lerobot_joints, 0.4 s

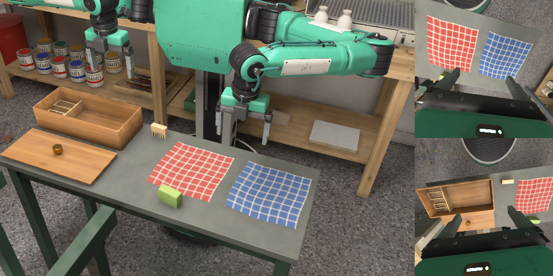R joints 113 40 -89 113 -68 97 -105, 479 -144 244, 0 1 -100, 0 100 1, 110. L joints 104 52 -91 103 100 -98 51, 569 277 187, 0 1 -100, 0 100 1, 110. Torso joints 518. Base. Camera 1366 445 831, -74 -24 -63, -33 94 2
{"right_j1.pos": 112.7, "right_j2.pos": 39.5, "right_j3.pos": -89.4, "right_j4.pos": 113.2, "right_j5.pos": -67.9, "right_j6.pos": 96.6, "right_j7.pos": -104.9, "right_grip.pos": 100, "left_j1.pos": 103.9, "left_j2.pos": 52.2, "left_j3.pos": -90.9, "left_j4.pos": 102.7, "left_j5.pos": 100.5, "left_j6.pos": -97.9, "left_j7.pos": 51.1, "left_grip.pos": 100, "t1.pos": 518.0, "forward.pos": 0.0, "left.pos": 0.0, "turn_left.pos": 0.0}

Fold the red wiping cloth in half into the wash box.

{"right_j1.pos": 112.9, "right_j2.pos": 40.4, "right_j3.pos": -89.2, "right_j4.pos": 114.2, "right_j5.pos": -67.8, "right_j6.pos": 96.6, "right_j7.pos": -104.7, "right_grip.pos": 100, "left_j1.pos": 104.3, "left_j2.pos": 52.1, "left_j3.pos": -90.7, "left_j4.pos": 103.6, "left_j5.pos": 100.7, "left_j6.pos": -98.2, "left_j7.pos": 52.2, "left_grip.pos": 100, "t1.pos": 518.0, "forward.pos": 32.9, "left.pos": 38.6, "turn_left.pos": 5.5}
